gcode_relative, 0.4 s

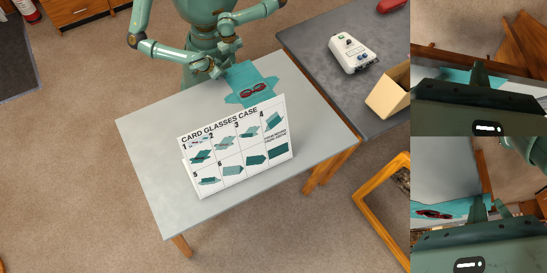R 381 -89 17, 1 64 -76, -100 0 -1, 0. L 331 -14 1, 34 0 -94, 1 100 0, 0. Base. Camera 1249 -551 1201, -45 17 -88, 45 89 -6

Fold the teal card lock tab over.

T1 G91 G1 X0.5 Y0.4 Z-0.8
T2 G91 G1 X1.3 Y0.3 Z-0.9
